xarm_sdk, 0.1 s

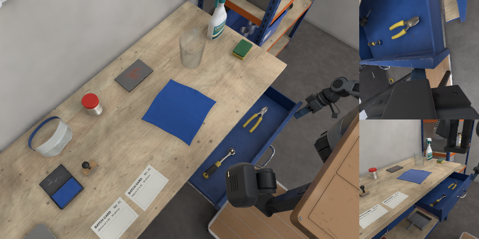R 411 -343 78, 26 54 -80, 0 -83 -56, 0. Camera 504 422 1179, 26 -31 -91, -75 -66 1
arm.set_servo_cartesian([410.8, -343.2, 78.0, -145.2, -12.4, -8.8])
arm.set_gripper_position(0)

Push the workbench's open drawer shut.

arm.set_servo_cartesian([446.9, -342.8, 68.2, -145.3, -20.5, -10.2])
arm.set_gripper_position(2)
